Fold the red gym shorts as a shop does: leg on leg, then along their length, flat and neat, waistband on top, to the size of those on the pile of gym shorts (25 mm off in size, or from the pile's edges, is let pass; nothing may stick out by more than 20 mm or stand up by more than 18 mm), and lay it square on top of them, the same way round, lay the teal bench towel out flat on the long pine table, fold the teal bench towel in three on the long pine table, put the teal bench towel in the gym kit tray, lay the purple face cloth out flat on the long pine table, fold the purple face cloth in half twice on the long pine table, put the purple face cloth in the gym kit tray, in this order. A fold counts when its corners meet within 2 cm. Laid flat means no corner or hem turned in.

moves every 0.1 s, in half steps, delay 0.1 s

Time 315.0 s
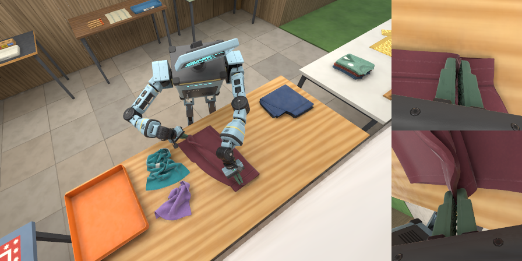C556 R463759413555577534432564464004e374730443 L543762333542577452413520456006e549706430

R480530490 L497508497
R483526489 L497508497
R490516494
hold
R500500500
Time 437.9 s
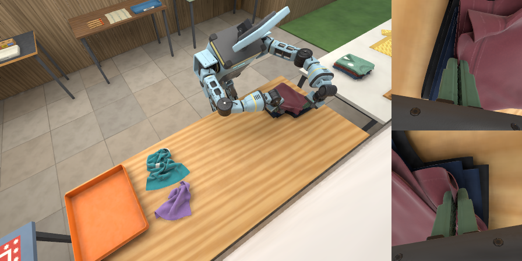C556 R625759462537590523423543453005e529718441 L674757465485595525442470576002e670699527

R492500485 L496500511
R492500488500500500504 L499500508500500500514
R492500491 L501500504500500500507
R493500495500500500509 L500500500500500500506
R496500498497500503500 L499500498499500498500
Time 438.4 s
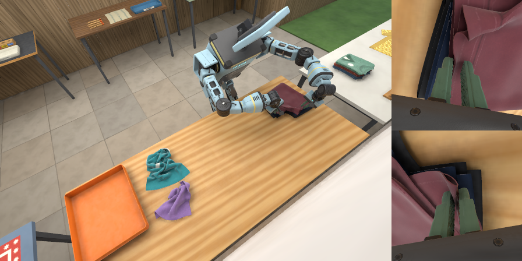C556 R623759459537590523423543453014e527718440 L673757467485596525442471576009e672699529

R496500498495500507505 L500500497495500497504
R496498498493500514500 L503500497490500495500
R496498498490500519504 L503502497488500492505
R496500498487500522500 L503502497486500491500
R496502498484500522504 L500502497485500492503
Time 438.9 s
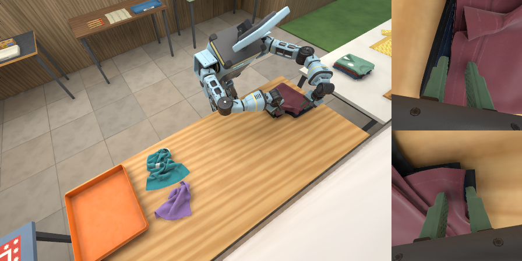C556 R622759459527595517419532451024e532713441 L674758466490598518441479578023e676698533

R496500495486500520500 L500500497485500492500
R495500494489500518500 L502500496489500494500
R489500494 L505502490495500497500
R482502489 L508504485
R477502486 L511504480
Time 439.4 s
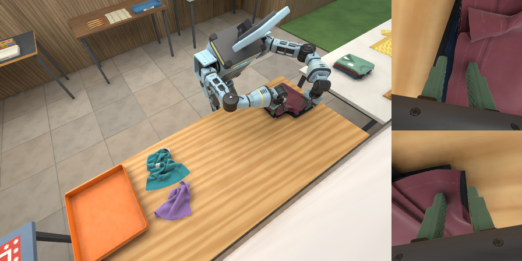C556 R620759458513599508416515448028e536710443 L675758464495599509440490579026e677698536

R476502484e477494488 L513502475
R478502487 L511502480
R481500487 L508500485
R486498491 L508498491
R488494492 L506494495
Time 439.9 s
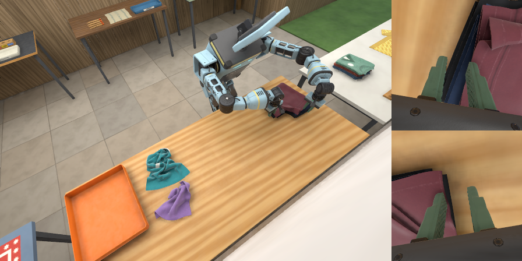C556 R614760454513599508416516448028e530709440 L677758459495599509440490579026e674699531

R492490494 L504492499
R493484492 L503488500
R495482494 L503484500
R495480494 L503482497e497484500
R498480494 L503482497
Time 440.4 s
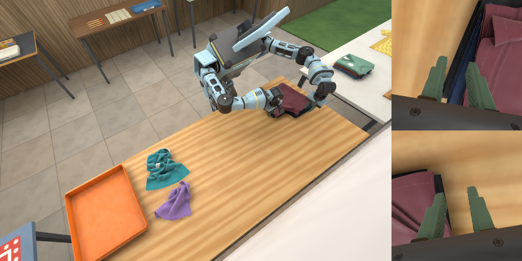C556 R612756452513599508416516448028e529708439 L678755459495599509440490579026e673696531

R499478496 L502484499
R500478497 L499484498
R499480498 L499486498
L499490498
hold
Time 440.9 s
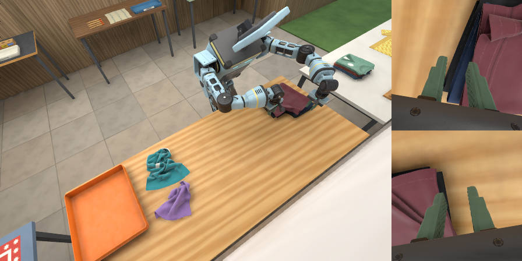C556 R612751451513599508416516448028e528705439 L679751458495599509440490579026e673694530

hold
R502500499
hold
R501498502498498501497 L500498503499500498503
R507494502497494500500 L501492520499496498500
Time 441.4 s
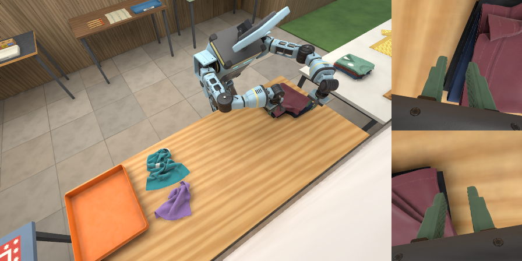C556 R612750451513599508416515448025e529705439 L678751458495600509440490579029e673694531

R514488504496488498497 L500482540499494498492
R522484507495482497500 L501476552496492498500
R528484510493478495497 L497474558496490498497
R530488511490476495500 L497476564497488497500
R532490512490476495496 L495476568497490497497
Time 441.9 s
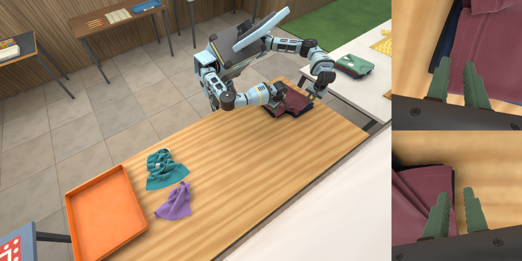C556 R618747453515599505427514434019e534703441 L678745472497600505433494574018e683691546

R537490515492476497500 L491478569496490498500e528480574
R544490514492474494496e536484517 L488482569496488498496
R547492512492472494500 L483490568497486497500
R550494509490472495500 L480496568497486497500
R553498512489472494500 L473500569499486498500
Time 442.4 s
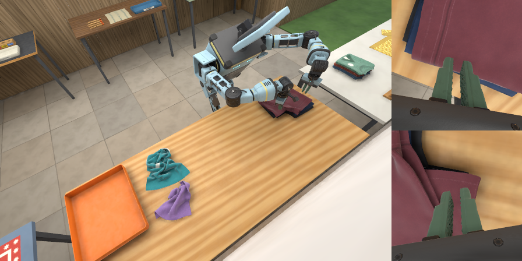C556 R630745456518598501446511417011e544700446 L674741490500600501425500567011e690688566

R554498514491472492497 L468500570498486501497
R557498517492474491505 L465502570500484500505
R563500517494476490507 L466504567500484500500
R565504517492476488500 L465508563501484502500
R565506517492476488495 L465512560501484502494e501504544
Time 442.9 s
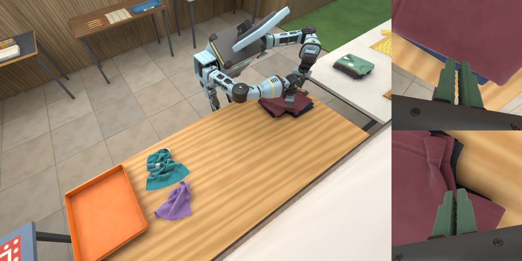C556 R646745461527596499469507405003e555701454 L665742509500600500416501555006e692690581

R561508518494478490500 L466516556501486502500e499502538
R558510518493480492500 L467516553500488500500
R553510515493482492500 L470516548500488500500
R546506513495484494500 L476516539501490502500
R527504506496490495500 L486510523501494502500
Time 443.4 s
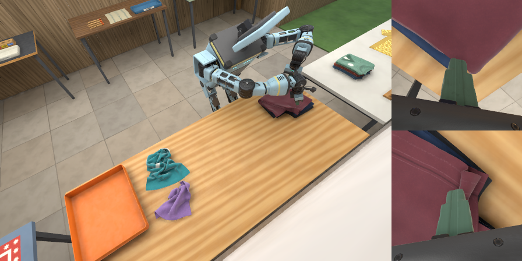C556 R661747465533594499487504401000e566702465 L657746522500600500411500545000e692692591

R510500502
hold
hold
R510502499500496494500 L497504500
R520504501499490487500 L494508500
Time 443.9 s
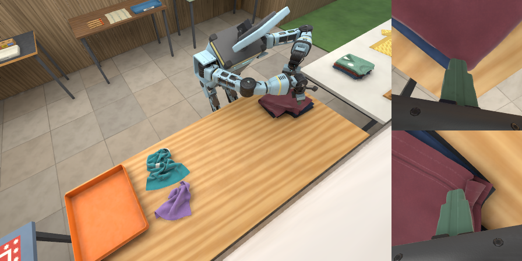C556 R663747465536593499490503401000e567702466 L656747523500600500410500544000e692693592

R523506502498488483500 L493512501
R523508499499486480500 L494514502
R524510500499484480500e487514488 L494516502
R524510500497482479500 L496518501
R520512501497482476500 L497518503
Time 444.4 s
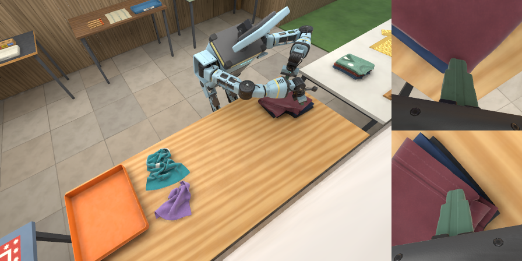C556 R670749465551586504505502400000e564707463 L655751524500600500410500544000e692694591

R517514501499484477500 L498518501
R510516499498490486500 L498518501
R507518502 L500516500
R504522502 L501516502
R504522502 L500516500
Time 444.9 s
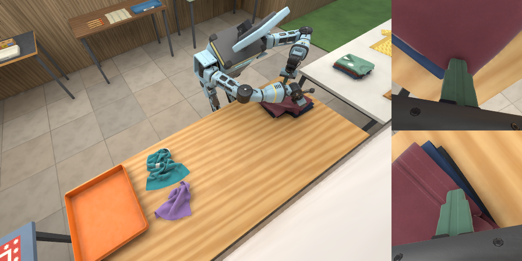C556 R672754466560580507513500401000e562712462 L655755524500600500410500544000e692696591

R501522502 L500514500
R501520502 L502510499
hold
R500502500 L500502500
hold
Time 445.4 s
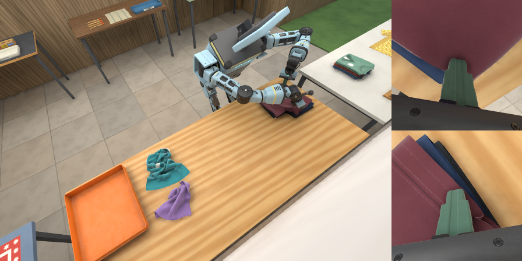C556 R673758466560580507512500401000e562714462 L655758524500600500410500544000e692697591

hold
R496500498
R490502495
R488502492
R486500491
R486498491
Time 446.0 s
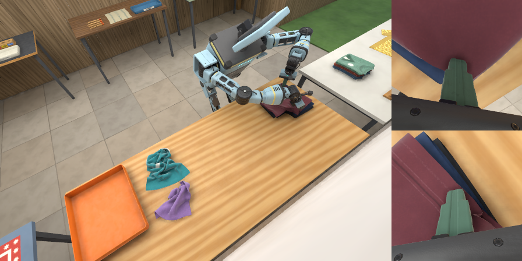C556 R671758465560580507512500401000e560715460 L655758524500600500410500544000e692697591

R486498491
R485500489
R485502489
R487502488
R485500489
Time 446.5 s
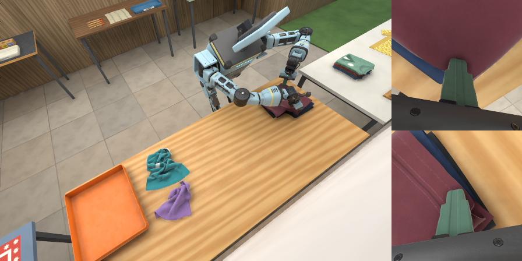C556 R667758462560580507512500401000e556716457 L655758524500600500410500544000e692697591

R484500488
R484502488
R486502491
R488500492
R489500494
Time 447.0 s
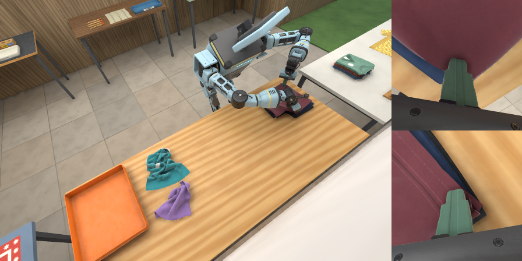C556 R663758459560580507512500401000e552716454 L655758524500600500410500544000e692697591

R492502494
hold
hold
hold
R498494501e497490497
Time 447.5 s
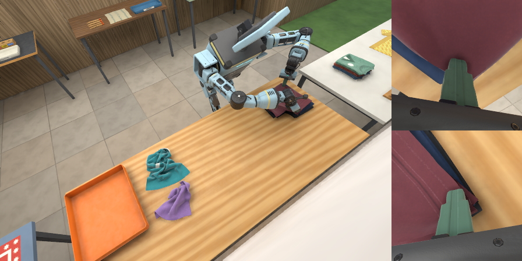C556 R662758458560580507512500401000e551716453 L655758524500600500410500544000e692697591

R497486500
R499484498
R499486498
R495492497
R490498495
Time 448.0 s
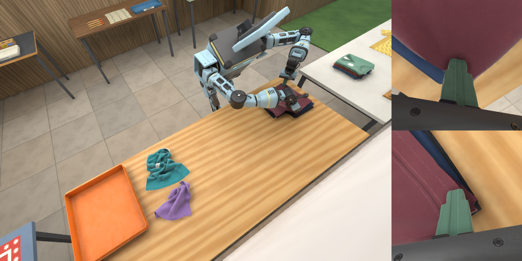C556 R661755458560580507512500401000e551714452 L655758524500600500410500544000e692697591

R490502495
R493504495
R497510497 L499502498
R502514499 L499504498
R503514500
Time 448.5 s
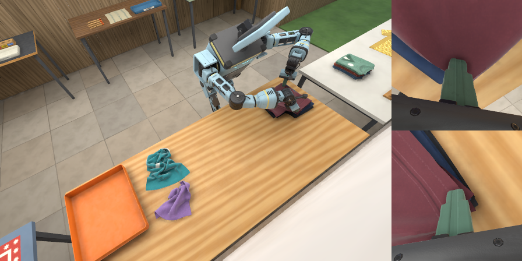C556 R659756457560580507512500401000e549715451 L654758524500600500410500544000e692697591

R501512502 L500504500
R501508502
hold
hold
R501502502 L500504500
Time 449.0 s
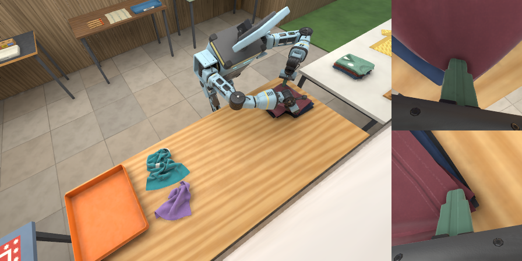C556 R660758457560580507512500401000e550716452 L654758524500600500410500544000e692697591

R504504502 L500506500
L502504499
hold
L504502499
R503502500 L507502502
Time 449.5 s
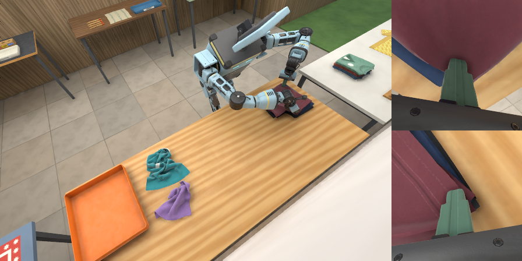C556 R660759457560580507512500401000e550716452 L654759524500600500410500544000e692697591

L510502502
R503504503 L513502499
L517502498
L518504500
L518504500e499494508
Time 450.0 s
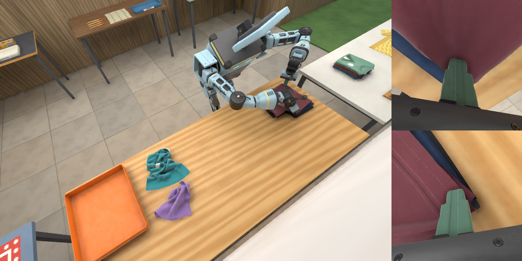C556 R660759457560580507512500401000e550716452 L658759524500600500410500544000e692697593

L518504500
L518502500
L518502500
L518500500
R501502502 L517500498
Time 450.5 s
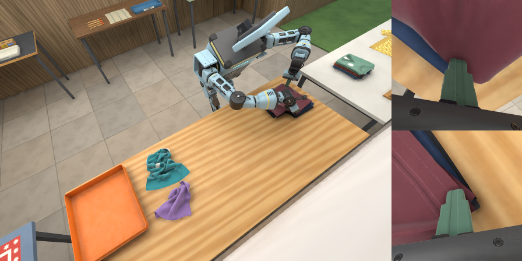C556 R660759457560580507512499401000e550716452 L662759524500600500410500544000e692697595

L511500498
hold
hold
hold
L500494500500492500514
L497486500500482500509
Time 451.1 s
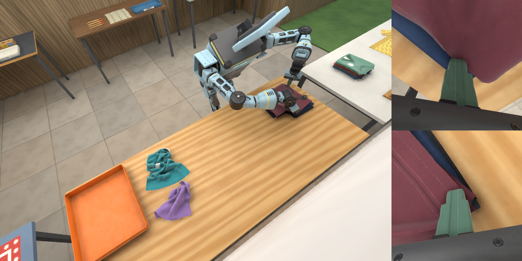C556 R660759457560580507512500401000e550716452 L664759523500600500409500542006e692697595

R501502502 L497482500500478500500
L497482500500476500506
L497482500500472500500
L497482500500472500511
L497482500500470500500
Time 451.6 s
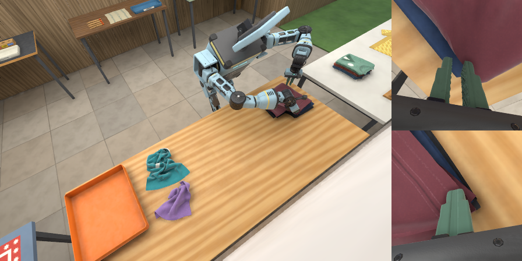C556 R661759457560580507512500401000e550716452 L663754523500600500402500519020e692696595

L496484501500468500506
L496490501500468503500
L494494500500468503505
L493498501499468508500
L490500501498468513506
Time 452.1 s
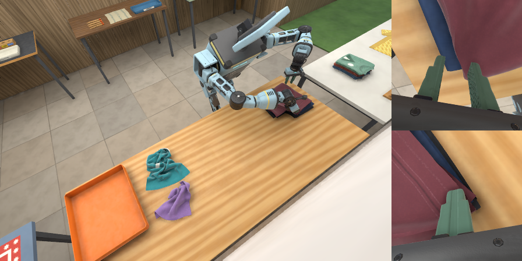C556 R660759457560580507512500401000e550716452 L661751524497600500401497489031e692695596

L489502499496468514500
L487500498496468514505e499500517
L489500499496468514500e497500518
L492500499496468514506e497504521
L492502499496470514500
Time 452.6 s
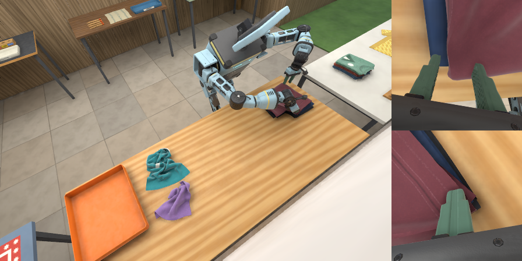C556 R661759458560580507512500401000e550716452 L658751523485599494410484460048e691696600

L493500498496470514504
L494500500496472514500
L497502500496476511500
L499510498498486507500
L500518497500494503500
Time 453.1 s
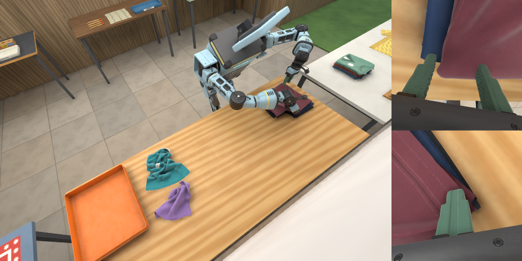C556 R661759458560580507512499401000e550716452 L657752523477596486423474442052e690698605

L500526497
L500530500
L500530503
L500528503
L501518502
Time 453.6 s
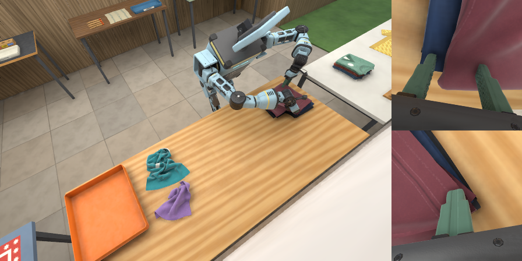C556 R661759458560580507512500401000e550716452 L657759523477596486423474441052e690700605

hold
hold
L500506500
L500506500498500501494
L499506498497500505500
L495504497495500510493
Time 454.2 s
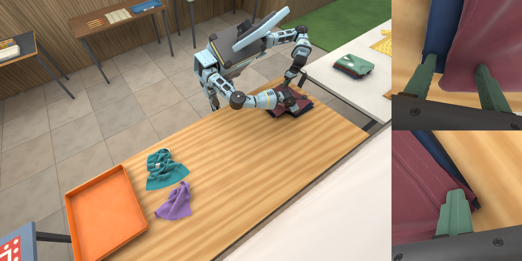C556 R661759458560580507512500401000e550716452 L657760523477596486423473441046e690700606

L493504495494500511500
L493502495492500512493
L492502494492502512500
L493502495493502514490
L493504495492500515490
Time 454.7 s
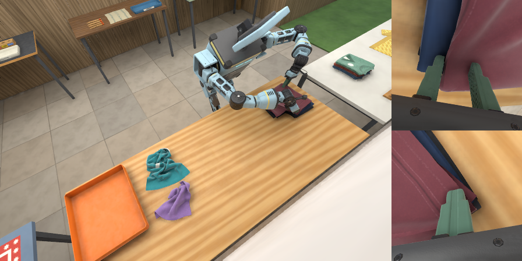C556 R661759458560580507512500401000e550716452 L656760523469593481426463443026e689701609

L495500497491500514495
L493502495492500512500
L496500495494500511492
L496500495494500511500
L496498498495500507495
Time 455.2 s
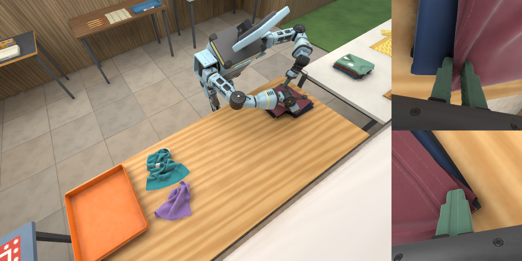C556 R661759458560580507512500401000e550716452 L655760522458587475431452446012e688702612

L499498498497500505500
L500498500
L500500500498500501500
L500500500
hold
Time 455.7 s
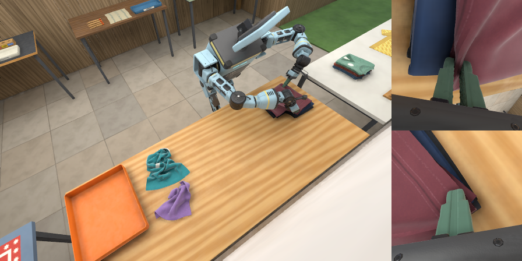C556 R661759458560580507512500401000e550716452 L654759522456585473433448447009e687702613

L500500500500500500495
hold
hold
hold
hold
L500502500501500502490
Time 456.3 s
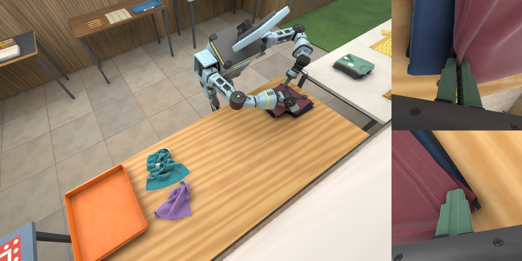C556 R661759458560580507512500401000e550716452 L654759522455585472433448448004e687702613

hold
L500504500502500499500
hold
L501502502
hold
L503498500
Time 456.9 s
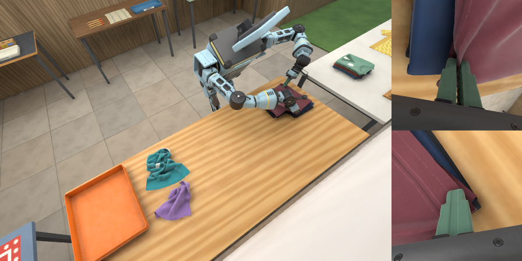C556 R661759458560580507512500401000e550716452 L655759522455585473433448447004e687702613

L503494500
L503494500
L503494500
L504496499500502500500
L506498498499502498500
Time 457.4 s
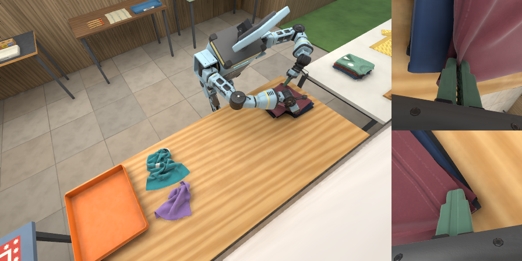C556 R661759458560580507512500401000e550716452 L655757522455585473433448447004e687701613

L507500499499504498500
L508500501497504500500
L511500501497504500500
L514500501499504498500
L514502501499504498500
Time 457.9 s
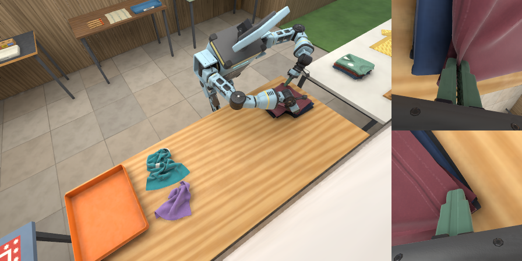C556 R661759458560580507512500401000e550716452 L657757522455585473431447451004e687701613

L513502499
L514500501499502498500
L515500502497504497500
L515500502
L515502502499504498500
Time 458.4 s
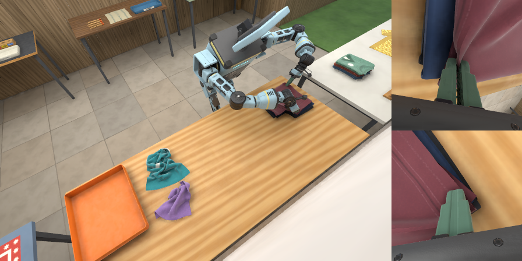C556 R661759458560580507512500401000e550716452 L661757522455585473428448454004e687701614

L514502501
L513502502499502498500
hold
hold
hold
